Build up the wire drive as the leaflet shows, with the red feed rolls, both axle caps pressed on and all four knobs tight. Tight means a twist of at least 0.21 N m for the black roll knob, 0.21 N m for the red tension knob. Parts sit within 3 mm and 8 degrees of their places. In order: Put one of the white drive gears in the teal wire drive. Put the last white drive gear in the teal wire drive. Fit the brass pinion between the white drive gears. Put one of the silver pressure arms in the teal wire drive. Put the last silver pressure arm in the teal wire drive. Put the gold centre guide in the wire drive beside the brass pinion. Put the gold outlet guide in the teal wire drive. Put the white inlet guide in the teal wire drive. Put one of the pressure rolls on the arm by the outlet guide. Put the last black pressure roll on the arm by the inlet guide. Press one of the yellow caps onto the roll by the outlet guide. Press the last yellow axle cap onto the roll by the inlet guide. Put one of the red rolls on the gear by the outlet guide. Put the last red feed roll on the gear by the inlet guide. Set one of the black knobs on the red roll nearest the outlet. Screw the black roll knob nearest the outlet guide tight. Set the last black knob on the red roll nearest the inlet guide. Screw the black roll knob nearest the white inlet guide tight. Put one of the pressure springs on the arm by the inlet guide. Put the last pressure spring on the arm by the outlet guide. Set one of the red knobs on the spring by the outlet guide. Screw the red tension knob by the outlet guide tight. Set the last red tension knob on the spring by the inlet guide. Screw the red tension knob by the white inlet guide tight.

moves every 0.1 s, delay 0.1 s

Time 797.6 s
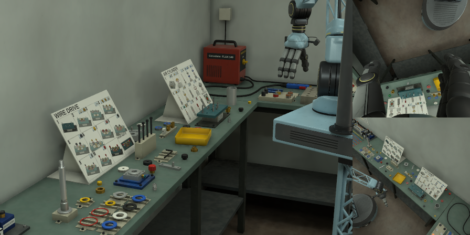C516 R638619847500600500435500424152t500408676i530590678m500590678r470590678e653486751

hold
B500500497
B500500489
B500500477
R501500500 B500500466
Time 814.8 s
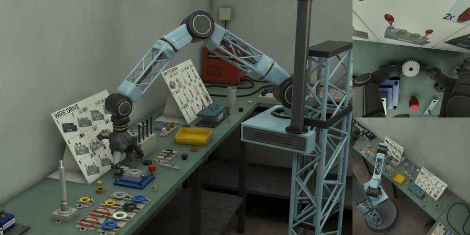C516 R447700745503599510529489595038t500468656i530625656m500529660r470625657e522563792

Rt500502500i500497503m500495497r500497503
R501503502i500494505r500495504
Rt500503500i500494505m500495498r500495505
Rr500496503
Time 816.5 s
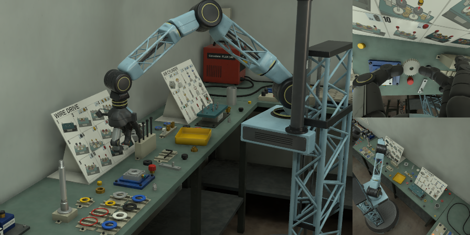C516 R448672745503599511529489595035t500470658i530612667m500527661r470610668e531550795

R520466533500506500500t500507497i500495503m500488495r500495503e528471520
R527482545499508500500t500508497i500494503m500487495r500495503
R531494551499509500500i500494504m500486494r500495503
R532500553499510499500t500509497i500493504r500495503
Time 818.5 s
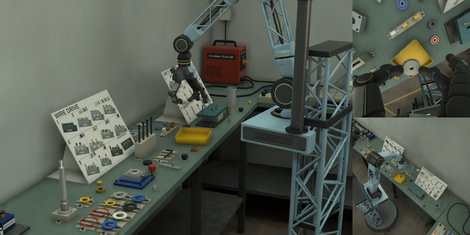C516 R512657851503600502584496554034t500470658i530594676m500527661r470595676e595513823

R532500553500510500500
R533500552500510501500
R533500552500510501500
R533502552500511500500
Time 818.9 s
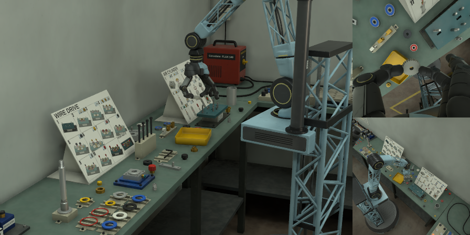C516 R526657874502600501591498541034t500470658i530594676m500527661r470595676e600512827

R532506552500512500500
R530513550501511500500
R529520546501509501500
R523527536501508501500
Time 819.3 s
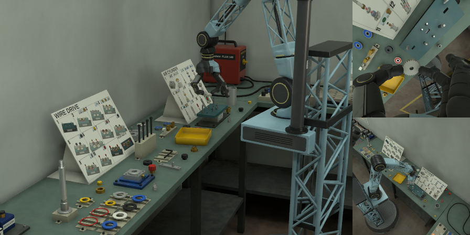C516 R542661899501600499597499523034t500470658i530594676m500527661r470595676e600515837

R516528525501506500500
R508523513501504500500e493508520
R502516504e496505513
R500508500
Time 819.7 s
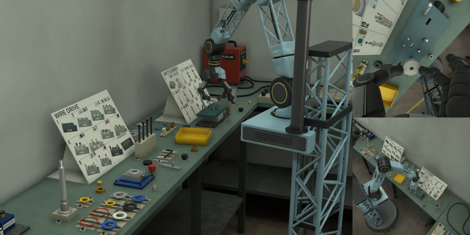C516 R548671908500600499599500516034t500470658i530594676m500527661r470595676e597518845

hold
hold
R500500500
hold
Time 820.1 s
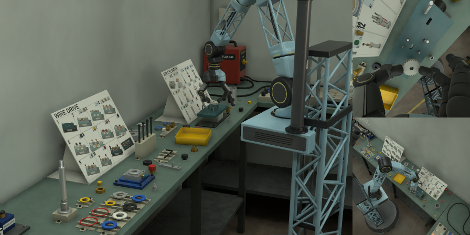C516 R548673909500600500599500515034t500470658i530594676m500527661r470595676e596518847

hold
hold
R499500500499501496500
R498500500499502493500
R497501500499503490500
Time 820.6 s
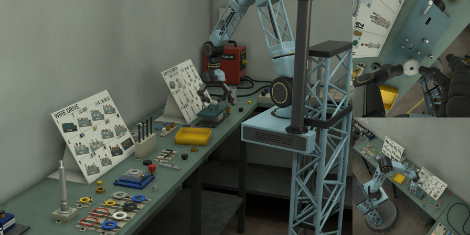C516 R548673909503600499599497514034t500470658i530594676m500527661r470595676e595519847

R498500500498504489500
R498501501499503491500
R499503500499502494500
R500502500
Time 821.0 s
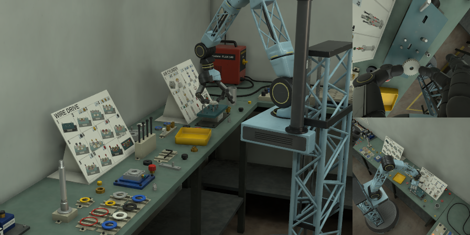C516 R547673909517599497598484510034t500470658i530594676m500527661r470595676e588521849

hold
hold
hold
hold
R500504500
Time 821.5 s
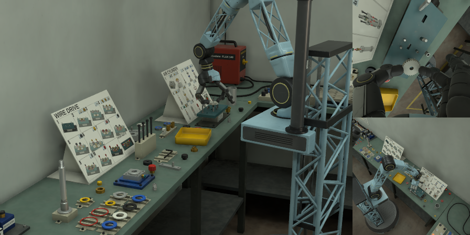C516 R547674909518598496598482509034t500470658i530594676m500527661r470595676e587522850

R500508499
R500510500
R500510500
R500509500
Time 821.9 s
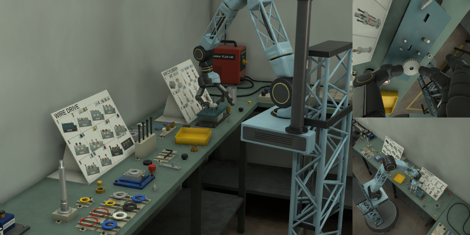C516 R547678909518598496598482509034t500470658i530594676m500527661r470595676e585524852

R500507500
Rt500510495m500485494
hold
hold
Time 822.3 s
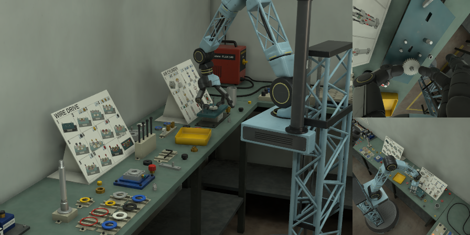C516 R547680909518598496598482509034t500470657i530594676m500527661r470595676e584524853

R500503500
R500506500
R500507500
R500506500t500507497m500488495
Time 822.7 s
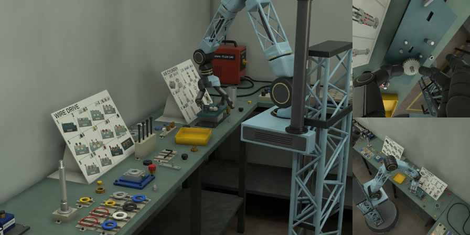C516 R547681909518598496598482509034t500471657i530594676m500528661r470595676e583525853

R500504500t500502499m500496498
Rt500499500m500501500
hold
Rt500498500m500501500
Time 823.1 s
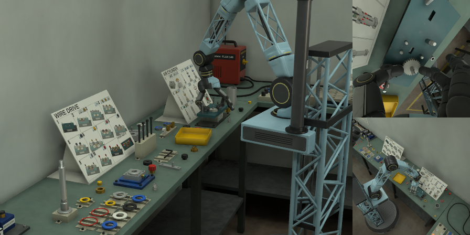C516 R547683909518598496598482509034t500470657i530594676m500528661r470595676e582526854

Rt500498500i500504498m500503500r500504498
Rt500498500i500514493m500503499r500515492
Rt500498501i500522488m500502499r500517491
Ri500520488r500520488
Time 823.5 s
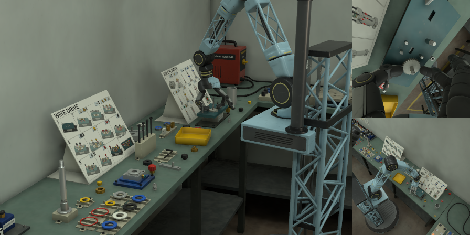C516 R547683909518598496598482509038t500469657i530602672m500530661r470603672e582526854

Ri500514490m500500499r500516489
R500499500i500510492r500512491
R500494500
R500487500t500499500m500501500r500503497
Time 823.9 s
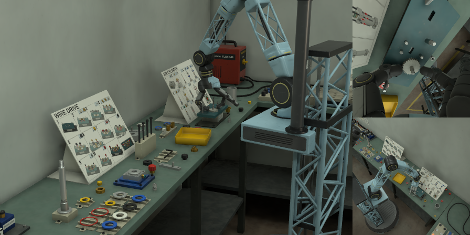C516 R547682909518598496598482509040t500467658i530622659m500530660r470623659e583525854

R497478499501499501500t500495501i500502498m500505501
R493471499501498501500t500494503m500506503r500501499
R485463497503496501500r500504496
R476458496504493502500
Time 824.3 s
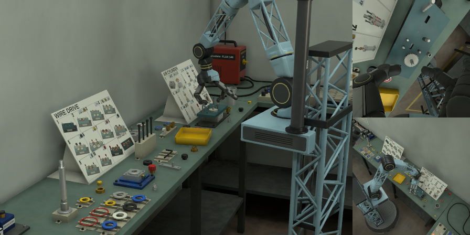C516 R544669908517599500598484512050t500463660i530624657m500536662r470622660e587520846

R470453494505491502500r500504496e516488476
R469450495505491502500r500504496
R468450495505491503500r500503497
R465451494506491503500
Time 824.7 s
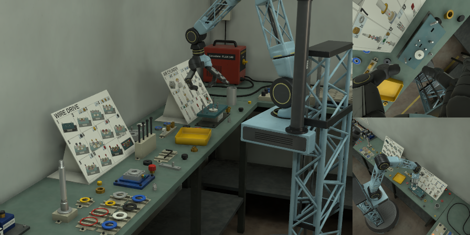C516 R532651906513599508596486523052t500462661i530624657m500536663r470622660e593517838

R460457494506490503500
R455464493506490503500
R449475493506490504500
R444486492505490504500r500503497
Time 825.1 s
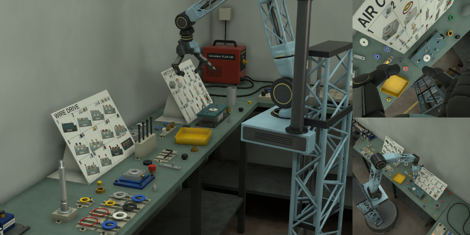C516 R514633904506598519593487536052t500462661i530624657m500536663r470621660e595514830

R441495491505491504500
R440500492505491504500
R441500491505491505500r500503497
R441500491505491506500
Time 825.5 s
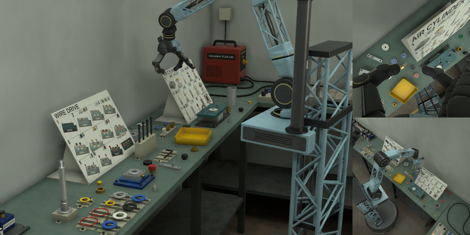C516 R484630899497596527587489549052t500461661i530624657m500536663r470620661e582519833

R441501491505491506500
R443504492504491505500r500503497
R451517494504492505500e474515509
R462532495503494504500r500503497e475515510
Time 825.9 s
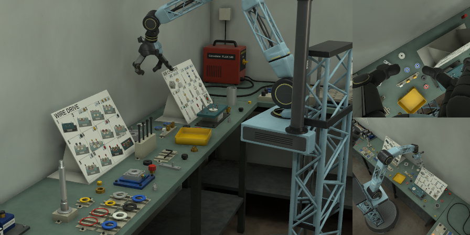C516 R462631896488594531581491558052t500461661i530624657m500536663r470618663e573523835

R479547498502497503500r500507494
R493557499
R501562500
R502562501
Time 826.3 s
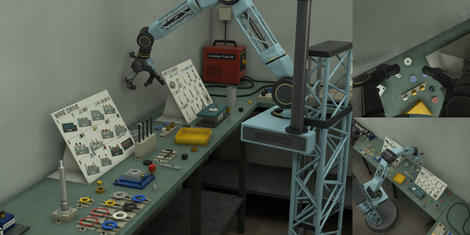C516 R454656895484593533579492561052t500461661i530624657m500536663r470624658e559532839

R502562501e477519508
R502559500
R502551501
R501541500
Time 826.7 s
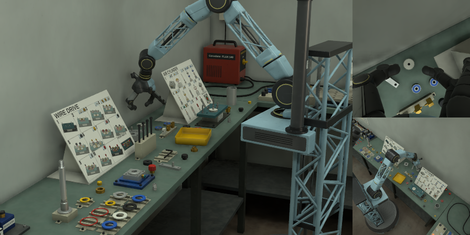C516 R454681895484593532579492561052t500461661i530624657m500536663r470625657e548541841

R502528500
R502517500
R501508500
hold
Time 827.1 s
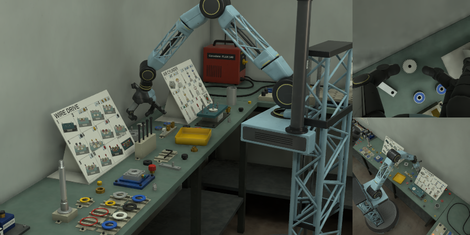C516 R454689895484593533579492561052t500461661i530624657m500536663r470625657e544544841

hold
hold
hold
R500504500
R500509500500499500500
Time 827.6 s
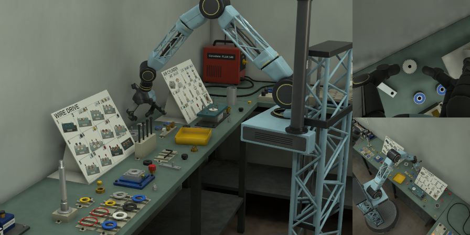C516 R455690895484593533579492561052t500461661i530624657m500536663r470625657e543545841

R500514501
R501517501500500501500
R501517500
R500514500e494507503
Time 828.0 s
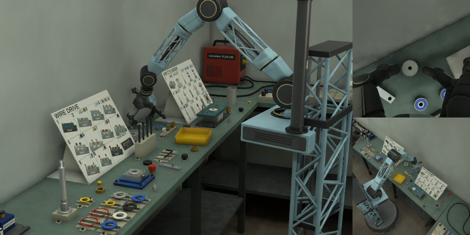C516 R455697895483593532578493562052t500461661i530624657m500536663r470625657e540548841

R500511500
R500509501
R501508501
Rt500501499m500498497
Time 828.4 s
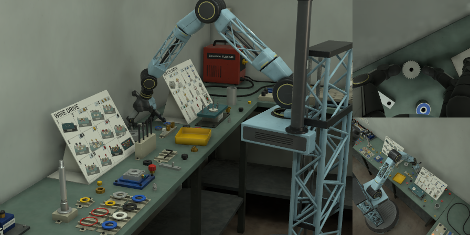C516 R454699895482593532578494562050t500463658i530624657m500536663r470625657e539549842

Rt500504500m500495497
R503506502
Rt500503501m500496499
Rt500502501m500495500
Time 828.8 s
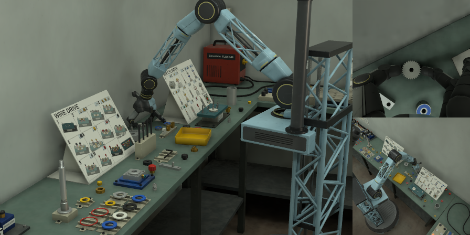C516 R454700895482593532578494562042t500466656i530624657m500532660r470625657e539550843

Rt500505501m500495500
Rm500495500
R501503501t500500502m500499500
Rt500502500i500497503m500494497r500498501
Rt500505499i500494505m500489495r500494505
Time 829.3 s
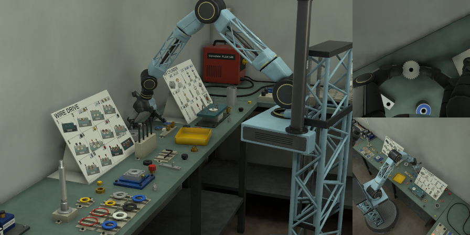C516 R454700895482593532578494562037t500469657i530624657m500529660r470624658e539550843

Rt500507498i500493506m500486494r500492506
Ri500492506m500488495r500492506
Ri500492506m500488496r500492506
Ri500492506m500490497r500492506
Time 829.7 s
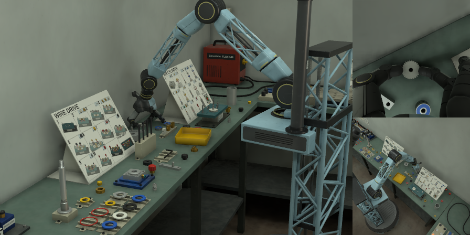C516 R454700895483593532578493562035t500469657i530615664m500527659r470619661e538550842

R501504500i500492505m500491497r500492506
R501503500i500492505
R501499500i500492505m500491497r500492506
R500492500i500492504
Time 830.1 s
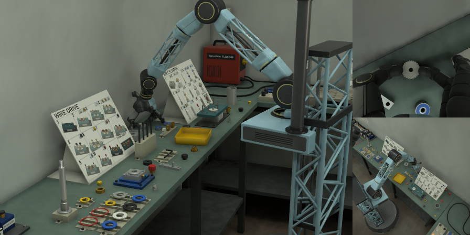C516 R455699895483593533578492562034t500469657i530606671m500527659r470616663e538550842

R499479500m500490497r500492505
R500466500t500507498i500495502m500488496r500492505
R501452500t500505499i500496502m500492498r500492505
R500443500t500504499i500496502m500493498r500492505e530475501
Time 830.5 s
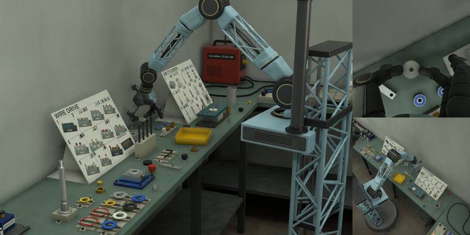C516 R455689895483593533578493562034t500470657i530599674m500527660r470608669e543545841

R500438501m500493497r500492505
R501437501t500505498m500491496r500493504
R500437499t500506498m500490496
R500437500i500499501m500489495
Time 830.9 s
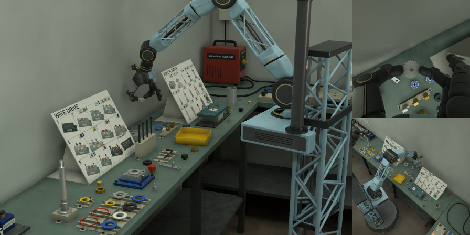C516 R455662895482593533578493562034t500470657i530596675m500527661r470599675e556534840

R500437501t500508497m500487494e524484496
R501437501m500486493r500499500e523486497
R509442504
R520450506i500499500r500498500
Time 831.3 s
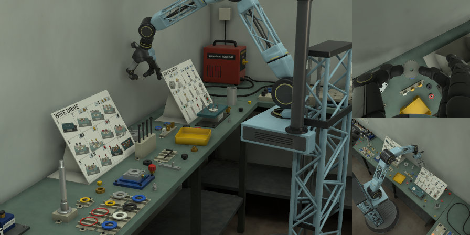C516 R455634896482593533578493562034t500470657i530595676m500527661r470596676e567526837

R539470512499500500500
R554489517
R560499520
R560500519499501501500t500507497m500488495
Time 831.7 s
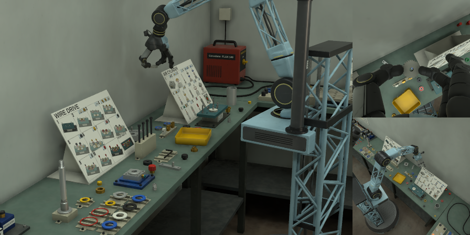C516 R474623902482593532578494562034t500470657i530594676m500527661r470595676e582519833

R560500518t500508497m500487494
R561500519m500486494
R560501519499500500500m500487495
R559503519t500508496m500486493
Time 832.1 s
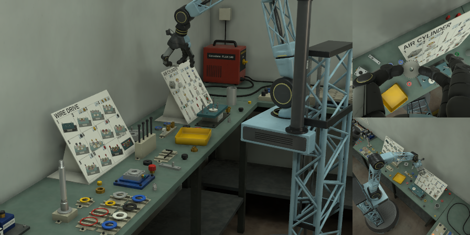C516 R503624911480593531579496562034t500470657i530594676m500527661r470595676e602512826

R559510518499501500500
R556520517499501500500
R549532516499500500500t500507497m500488495r500499501
R544540514499500500500t500506497m500489495
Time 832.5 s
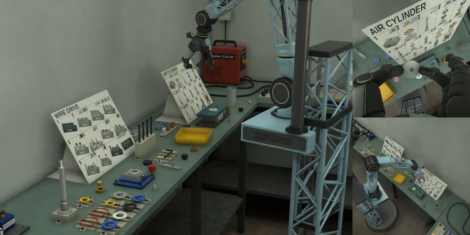C516 R528632918479593530579498561034t500470657i530594676m500527661r470595676e610510823

R539547512499501500500t500507497m500488494
R537550511t500508497m500486494
R535551511500501500500
R533549510500501501500
